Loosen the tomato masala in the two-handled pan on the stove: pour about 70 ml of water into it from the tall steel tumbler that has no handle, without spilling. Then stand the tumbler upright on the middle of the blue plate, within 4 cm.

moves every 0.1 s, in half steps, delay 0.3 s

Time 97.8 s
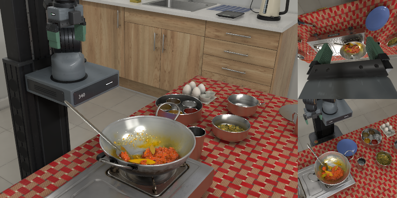C525 R443579510500600500557500582094e423524592

hold
R504504502499496502500
R511508505496492505500
R522516509492486510500
R533524514488478513500
R542532515485474516500
R544534514484472517500
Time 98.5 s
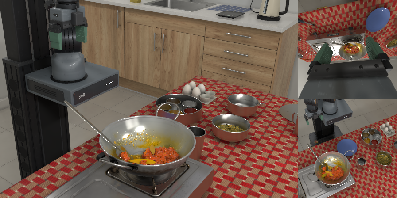C525 R445580510498600498553503584094e423524592

R546534514484470517500
R546536514484468517500
R546536514484470517500
R546534514486470518500
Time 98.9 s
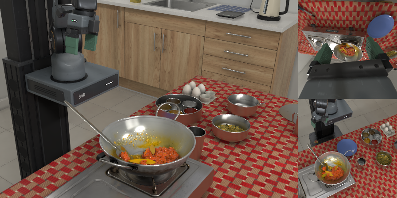C525 R453587513487598486535518592094e424523595

R546534514486470518500
R546534514484470517500
R548534515484470517500
R548534515484470517500
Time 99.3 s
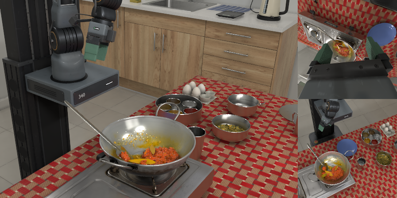C525 R463595516479594472510531595094e425523596

R549534513484470517500
R547532512484470517500
R549534513484470517500
R549536513484468517500
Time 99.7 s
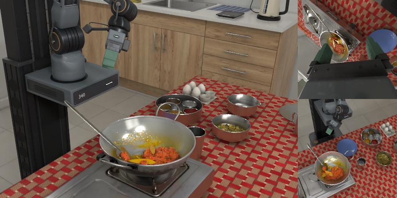C525 R473602519475586456485542590094e429524594

R549536513486470518500
R549534513486470518500
R550534514484470517500
R550534514484468517500
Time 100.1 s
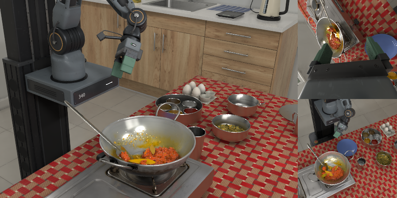C525 R485610523476576439457548577094e438526591

R550534514484468517500
R550534514484470517500
R550534514484470517500
R553534513484470517500
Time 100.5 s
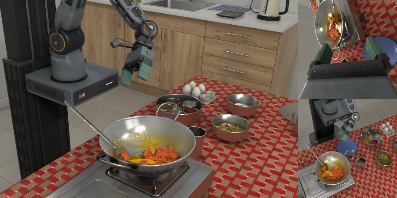C525 R494616525481566428438549561094e445528590

R551534512484470517500
R549536511484470517500
R549536513484468517500
R551536512484468517500
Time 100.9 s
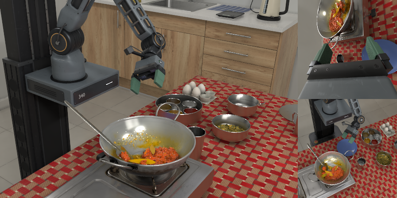C525 R505624528490555417420545540094e456532589

R551536512484470517500
R554538511486470518500
R552538510485470520500
R551538508484470517500
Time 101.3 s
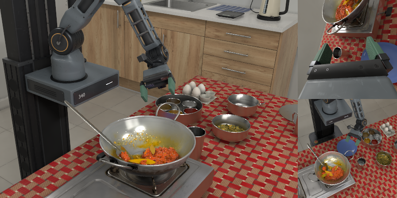C525 R516631531503545411408537516094e466539589

R550540505484468517500
R550540505484468517500
R549540502484470517500
R548542500484470517500
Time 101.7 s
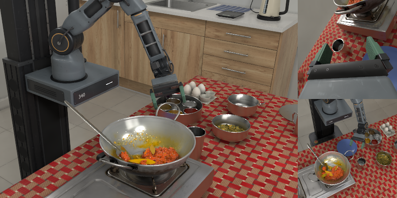C525 R527640533517536408403525491094e476547589

R543540496487472516500
R533536492488476514500
R522528487491480511500
R513518488495486507500
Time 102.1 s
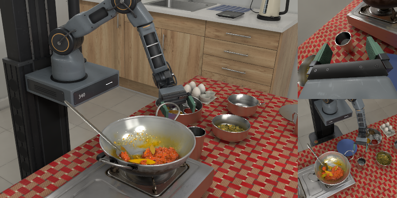C525 R537648533533529410406509468094e483557587

R507508492497492503500
hold
hold
hold
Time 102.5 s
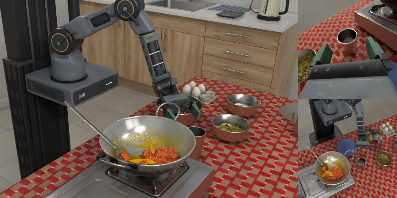C525 R542654531542526413410501456094e486563584

R503512493
R509524484
R513542473
R518552466
R521556463
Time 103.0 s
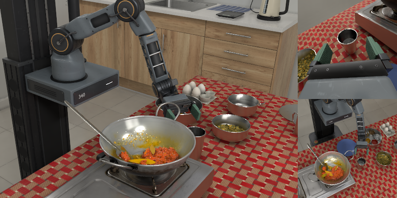C525 R542654530543526413410500456094e487565583

R521552463
R519542469
R515530474500500500460
R511518479500500500460
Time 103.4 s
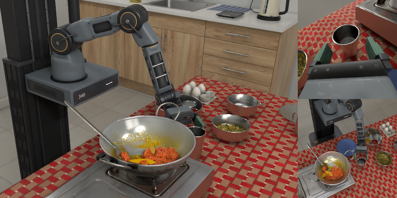C525 R546665524543526413410500456094e490575579

R509510484500500500460
R506506491
R502502496
R498500499500500500460
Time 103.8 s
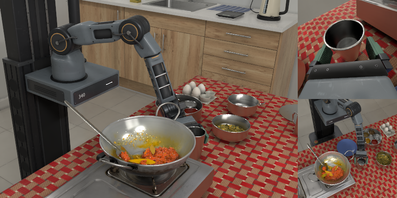C525 R549672518542526413410500456094e492583575

R498500499500500500460
R500500500500500500460
R500500500500500500490
R500500500500500500490
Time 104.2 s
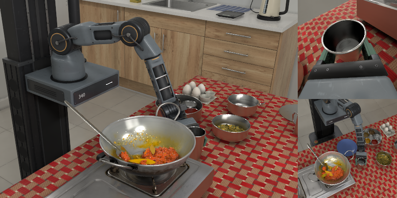C525 R550672517542526413410500456067e492585574

R500500500500500500490
hold
hold
R500484500
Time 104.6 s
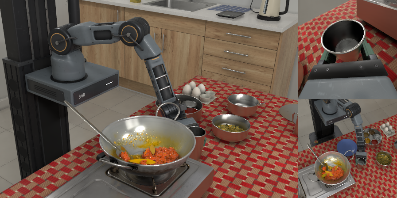C525 R550672517542526413410500456066e492585574

R502464501
R503436499
R500418500500504500500
R497400497500512500500
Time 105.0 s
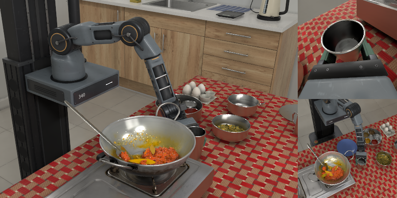C525 R550671517542526413410500456066e492584575

R494396498500520500500
R495396496500528500500
R493400495500532500500
R493404495498536499500
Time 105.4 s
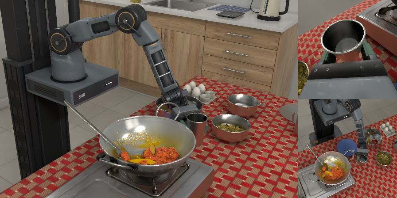C525 R550655516539526412409500459066e488571577

R494412493498538499500
R497416492500538500500
R496416490500536500500
R496416483500536500500
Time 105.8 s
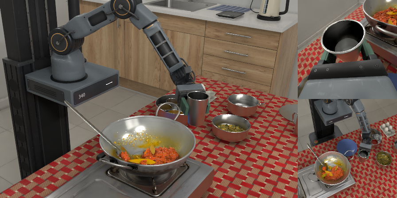C525 R548634515519526405402500480066e484560581

R497418471500536500500
R498436445500534500500
R500460425498530499500
R502484421497522501500
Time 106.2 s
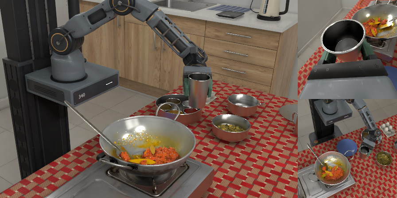C525 R547617513493526404400500507066e483558583

R503496430497512501500
R501500449498504499500
R503500467
R502498484500500500500
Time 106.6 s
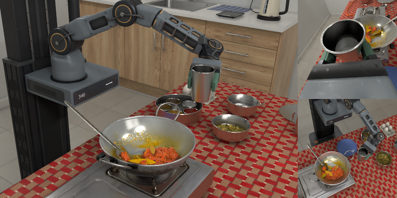C525 R548608498471526408405499530066e487572574

R502498494
hold
hold
R493500497502500494500
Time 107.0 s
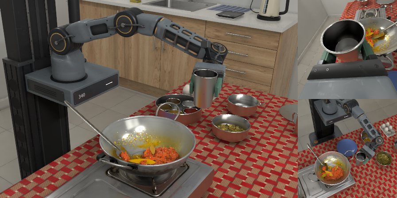C525 R548608491470526408405500531066e488575572

R481504492505500489500
R469506485508500480500
R461508480512500475500
R453510479515500469500
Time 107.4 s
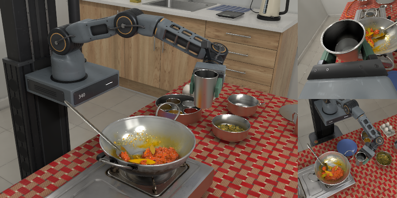C525 R548608491470527409405501531066e487575571

R449512477515500467500
R449512477516500466500
R451512478517500468500
R454514479517500468500
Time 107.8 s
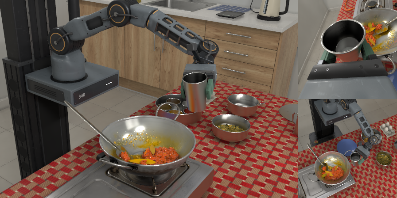C525 R540610487476539411406515532066e481564570

R458514481518500466500
R466516484516500466500
R470516488515500467500
R480518492515500467500
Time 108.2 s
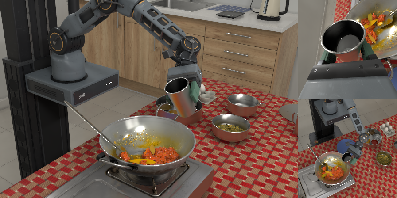C525 R528613482490556418413535535066e469551567

R483518493515500467500
R488516493515500469500
R491512496513500473500
R494510498512500477500
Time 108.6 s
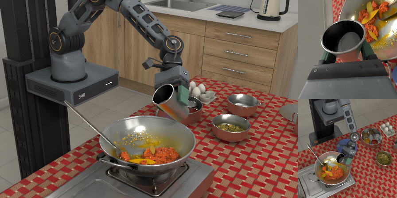C525 R523617479503565424422549539066e464547566

R494510498511500479500
R496508498511500479500
R496506498510500480500
R497506501509500484500
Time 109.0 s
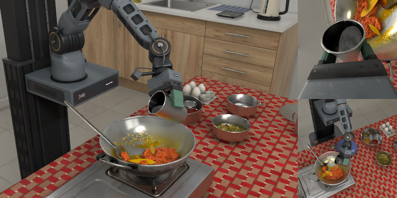C525 R521620478516570430434560545066e460545565

R498506499508500486500
R498504499506500485500
R498502499506500485500
R499502502505500487500
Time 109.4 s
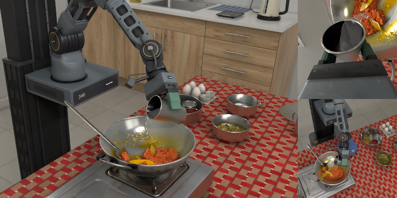C525 R521622478526572436443565549066e457544564

R500500500504500491500
R500500500502500494500
hold
hold
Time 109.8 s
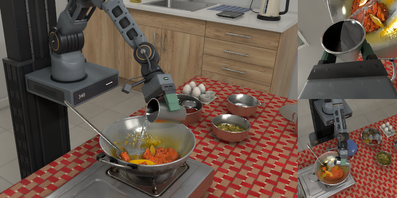C525 R521623478534572439450568553066e455543563

R500498500
hold
hold
R500498500498500506500
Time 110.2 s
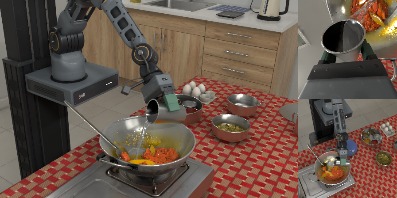C525 R521623478535571440451569553066e455543563

R499494502495500511500
R499490502492500520500
R500484500487500527500
R500484500485500533500
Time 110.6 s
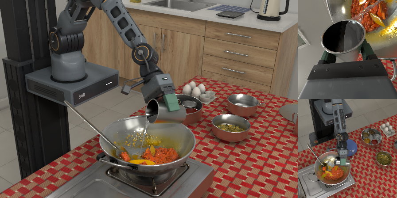C525 R521623478535572439450569553066e455543563

R502482501485500533500
R506482502482500534500
R509482504482500534500
R516484509484500534500
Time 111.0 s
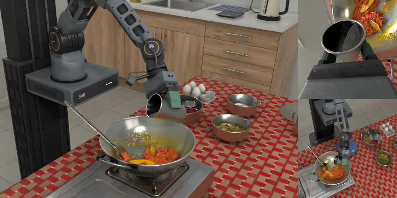C525 R520620478519571432436561546066e459544565

R521482511484500534500
R527484513482500534500
R534486516482500534500
R538486518485500533500
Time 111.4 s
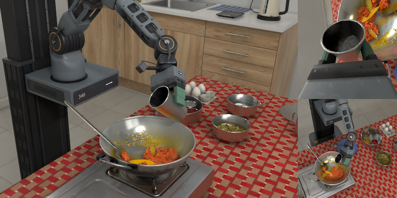C525 R522616479504566425424551540066e463546566

R540486518485500533500
R540486518482500534500
R540486518482500534500
R540486518485500533500
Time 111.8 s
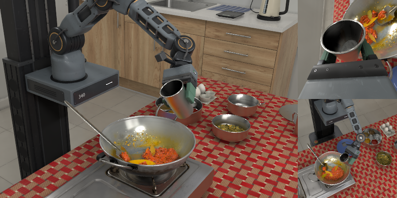C525 R529613482489556418413535535066e471552568

R537486519485500533500
R534488518484500528500
R529490514486500524500
R520490508491500518500
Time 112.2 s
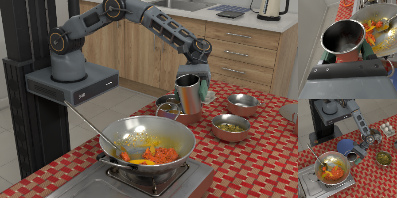C525 R538610486477541412407516532066e479562569

R513492505495500511500
R507496505
R501498503499498502500
R500500500
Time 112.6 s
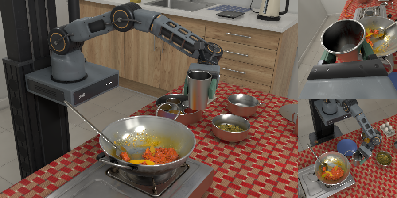C525 R544608489470528409405502531066e485571571

hold
R499500502
R488498514
R475498531
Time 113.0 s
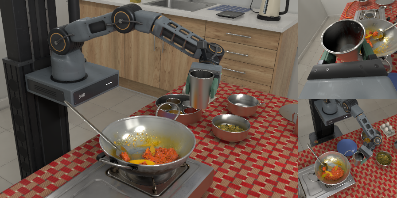C525 R545608490470526408405500531066e486572571

R457498552500498500500
R444500568500496500500
R433498581500494500500
R429496585500490500500
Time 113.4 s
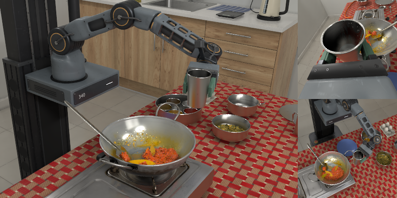C525 R542608493471526408405500530066e484567573

R430498588500488500500
R431500586502486501500
R431504584502486501500
R429510585500484500500
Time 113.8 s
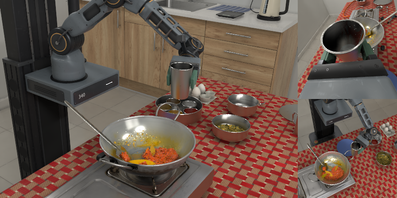C525 R529607509476526406403500525066e475549581

R431524584500484500500
R437540580500484500500
R450564566500484500500
R460584551500484500500
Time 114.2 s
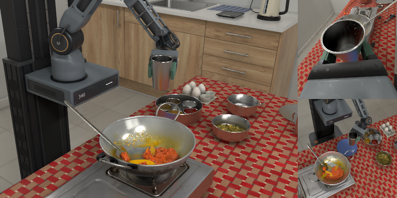C525 R514608527488526404401500513066e462536591

R474600533501486503500
R484608519501488503500
R492614510500490500500
R497614507500492500500
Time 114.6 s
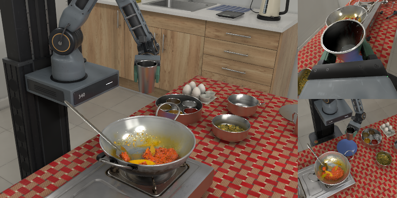C525 R503621541499526403400501501066e461535596

R498612504502494501500
R498606504
R498590499
R500572500
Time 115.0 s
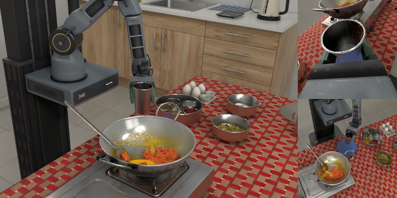C525 R501644544506525403400500493066e478549595

R500554500
R499540502
R499528502
R497518501
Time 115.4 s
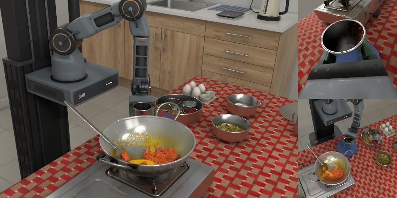C525 R501664544508526404400500492066e490566593

R500510500
hold
hold
R500502500500500500528
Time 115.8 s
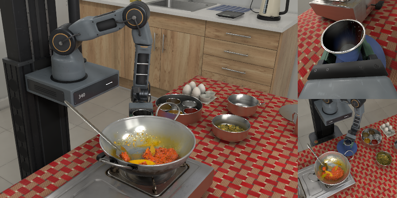C525 R501671544508526404400500492066e493573593

hold
hold
hold
hold
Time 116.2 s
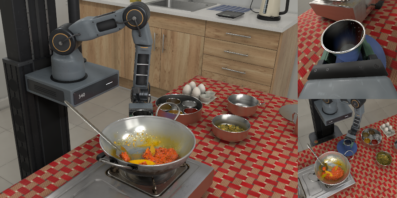C525 R501671544508525404400500492066e493573593

hold
hold
hold
R499500502
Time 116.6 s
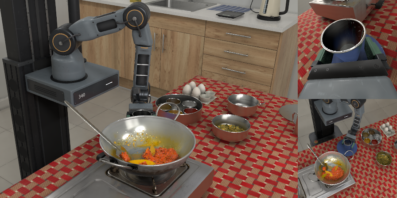C525 R501671544508526404400500492092e493574593

R498494514
R497486533
R496464552
R495444565
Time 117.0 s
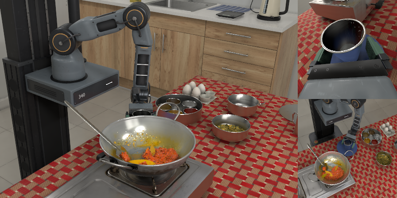C525 R501671545508526404400500492094e493573594

R494424562
R497412550
R499412534
R499424519
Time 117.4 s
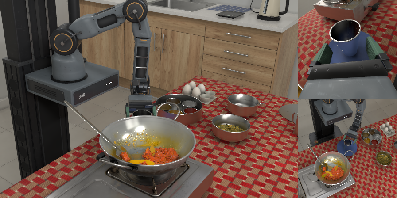C525 R500664555508526404400500492094e491567603

R499442508
R498460504
R500480500
hold
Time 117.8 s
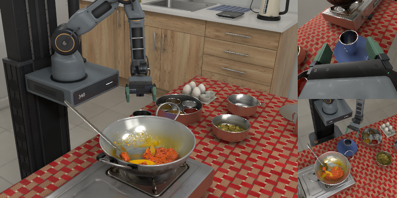C525 R499647563508526404400500492094e480551609

hold
R500500500
hold
hold
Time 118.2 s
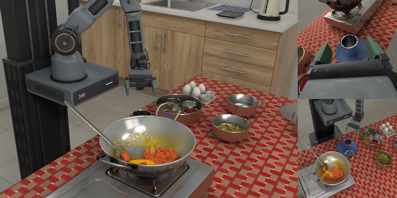C525 R499641563508526404400500492094e476546609

hold
hold
hold
hold
